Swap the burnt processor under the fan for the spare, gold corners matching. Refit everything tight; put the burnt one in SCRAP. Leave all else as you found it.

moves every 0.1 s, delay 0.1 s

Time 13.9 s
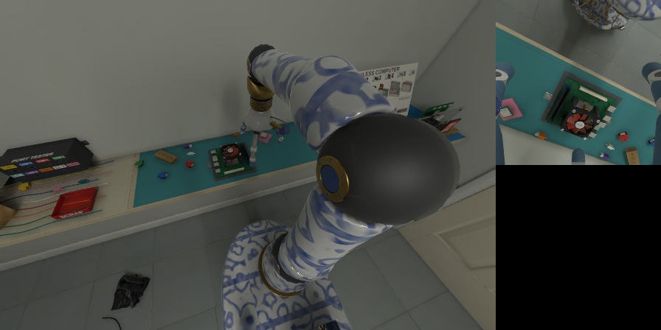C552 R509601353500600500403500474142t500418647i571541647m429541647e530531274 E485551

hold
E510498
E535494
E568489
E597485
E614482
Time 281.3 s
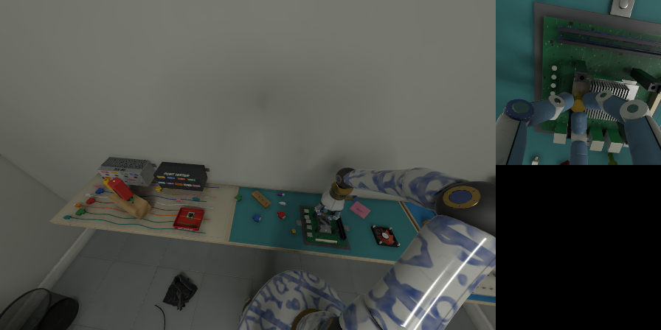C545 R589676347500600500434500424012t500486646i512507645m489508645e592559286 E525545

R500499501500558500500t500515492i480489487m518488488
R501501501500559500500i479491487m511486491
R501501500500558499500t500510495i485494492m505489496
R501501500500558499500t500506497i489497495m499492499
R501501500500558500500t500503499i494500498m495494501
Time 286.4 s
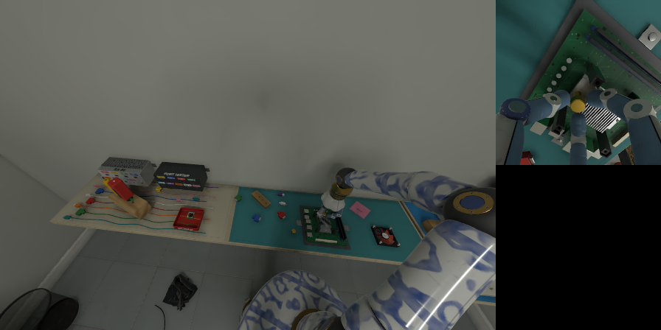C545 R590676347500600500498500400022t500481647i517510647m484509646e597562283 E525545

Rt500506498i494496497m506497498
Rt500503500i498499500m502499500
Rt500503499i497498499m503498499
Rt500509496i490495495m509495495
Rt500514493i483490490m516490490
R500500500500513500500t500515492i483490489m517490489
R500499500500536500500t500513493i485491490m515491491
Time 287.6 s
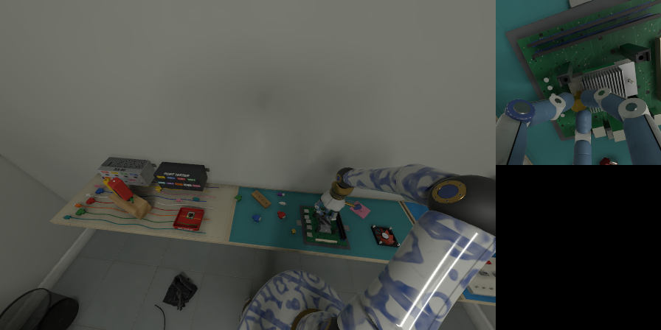C545 R590676347500600500413500450011t500486646i514503645m493511644e590558287 E525545

R500501501500559500500t500509496i487501495m501486497
R500501501500558500500t500505498i493505499m496490499
R501502501500559500500
R501503501500559500500t501502500m498491499
R501504500499559500500t500501500i495501499m501497500
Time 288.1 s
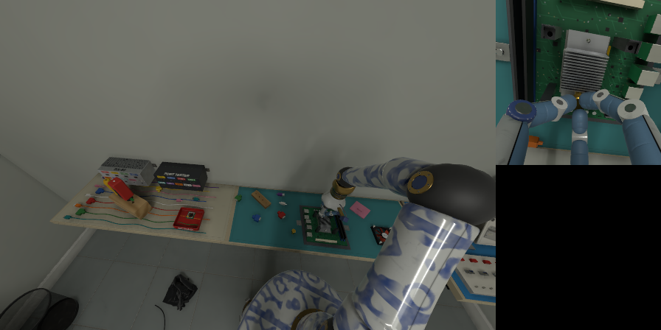C545 R590675348500600501417499555006t500490644i512503645m491506644e580555290 E525545

R501504500499559500500
R500505500500558500500m502499499
R500505500500558500500i494501498m502498499
R500505499500559500500i494502498m501498499
R500505499499559500500
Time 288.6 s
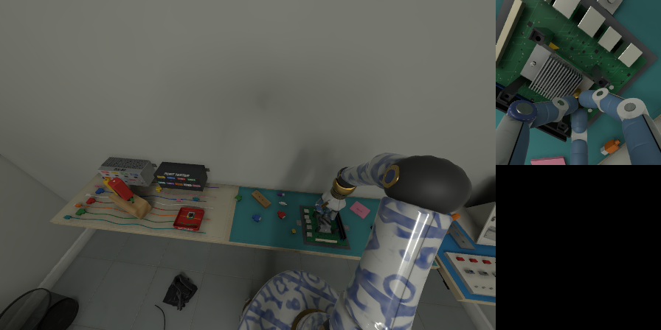C545 R590675348500600501523499597005t500491643i513501645m492506644e569554294 E525545

R499505500499558500500i493502498m501498499
R499505500500559500500t500500501i491501497m502497498
R499505500500559500500t500501500i491500497m503497498e480504510
R500505500500545500500t500502499i490500496m505495497
R500505500500522500500t500502499i488500495m506494496
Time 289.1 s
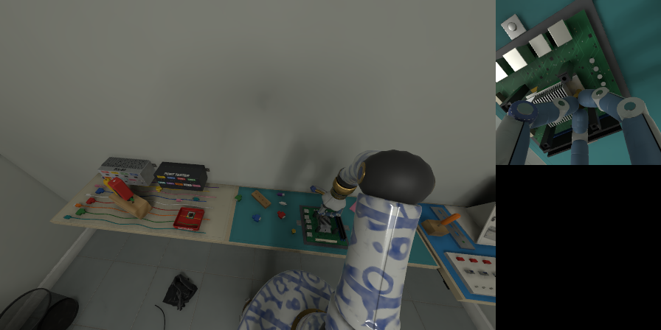C545 R590674347500600500593500536006t500492643i513500645m492507644e562554297 E525545

hold
Rt500504498i486501494m507492495
Ri485500494m508492495
Rt500503499i489498495m507493496
R500504500t500498501i495501498m501496499
R500502500t500492503i502505501m494500502
R500499500t500489504i505507502m491502503
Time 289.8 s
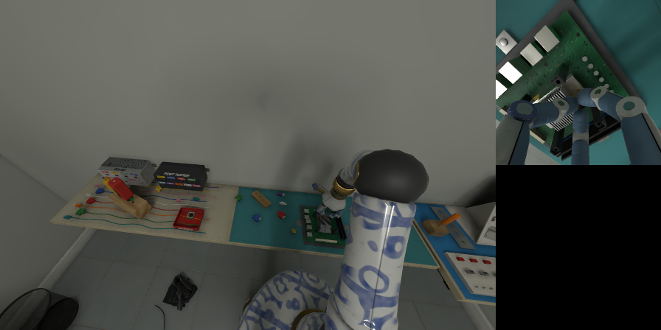C545 R590674347500600501597500525006t500491643i514499644m492508644e560554298 E525545

R500495499t500488504i506508503m490503503
R500489499t500494502i502507502m494502502
R500489499m498501500
Rt500501500
hold
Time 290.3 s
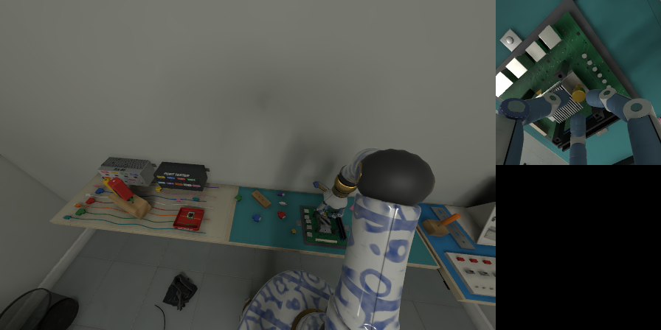C545 R590671347500600501597500525023t500480647i517509647m483509647e559552295 E525545

hold
hold
R495492498500496500500t500498500i502501500m498501501
R489485495500490500500
R477487489500483500500
R465495484499477500500
